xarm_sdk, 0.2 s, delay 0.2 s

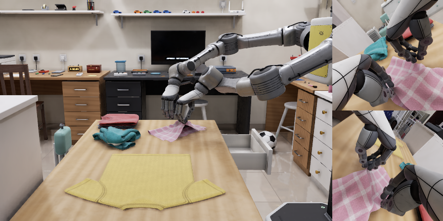R 773 -54 827, 2 4 -100, 40 92 4, 0, tips 17 43 134, 25 58 136, 7 59 135, -11 55 132. L 712 37 828, 3 1 -100, -97 -23 -3, 0, tips 18 -46 132, 24 -61 135, 6 -60 134, -11 -58 131. Base. Camera 769 1478 1222, 2 -97 -24, -100 -2 0
right.set_servo_cartesian([772.9, -54.2, 826.8, 177.8, 0.0, 156.6])
right.set_gripper_position(0)
right.move_thumb(17.3, 43.1, 134.1)
right.move_index(25.0, 58.5, 135.6)
right.move_middle(6.7, 59.1, 135.1)
right.move_ring(-11.2, 55.4, 131.6)
left.set_servo_cartesian([712.1, 37.2, 828.5, -178.0, 0.0, -76.4])
left.set_gripper_position(0)
left.move_thumb(18.0, -46.2, 131.9)
left.move_index(24.4, -60.8, 134.6)
left.move_middle(6.3, -60.3, 134.0)
left.move_ring(-11.2, -58.0, 131.5)
base.move(0.0, 0.0, 0.0)

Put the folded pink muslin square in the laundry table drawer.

right.set_servo_cartesian([772.4, -53.7, 831.3, 177.8, -0.1, 156.6])
right.move_thumb(18.4, 55.6, 130.8)
right.move_index(23.9, 49.4, 133.0)
right.move_middle(6.7, 53.2, 134.3)
right.move_ring(-11.3, 55.3, 131.5)
left.set_servo_cartesian([712.5, 37.8, 832.3, -178.1, 0.1, -76.4])
left.move_thumb(18.0, -53.4, 129.7)
left.move_index(23.7, -53.9, 132.7)
left.move_middle(6.3, -59.0, 133.9)
left.move_ring(-11.2, -57.5, 131.5)
base.move(-0.1, 0.0, 0.0)
